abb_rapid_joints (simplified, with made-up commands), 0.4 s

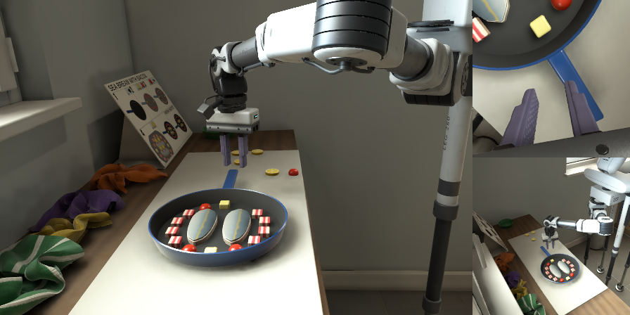R joints -59 108 92 122 76 80 -132, 650 -20 107, 0 0 -100, 94 -33 0, 30. Torso joints 579. Base. Camera 538 806 391, 12 -94 -31, -99 -11 -6
MoveAbsJ [-58.5,107.6,91.7,121.6,76.0,79.7,-132.3], v10, fine, tool0;
g_MoveTo 30.2;
Set_torso [579.4];
Set_base [0.0,0.0,0.0];

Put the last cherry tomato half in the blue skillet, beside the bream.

MoveAbsJ [-48.5,108.4,89.1,133.2,75.9,78.3,-131.0], v400, fine, tool0;
Set_base [-0.1,-0.1,0.0];
